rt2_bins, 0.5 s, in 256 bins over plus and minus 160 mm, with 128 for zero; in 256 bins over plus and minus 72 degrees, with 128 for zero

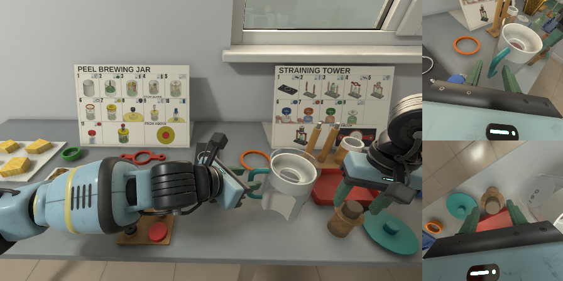R 472 -314 108, 0 0 -100, 28 96 0, 60. L 535 -88 119, 50 -71 -49, -81 -58 0, 44. Base. Camera 226 -1 468, 79 0 -61, 0 -100 0

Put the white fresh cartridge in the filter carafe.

0 140 163 192 128 128 154 116 112 203 153 128 128 128 153 128 128 128
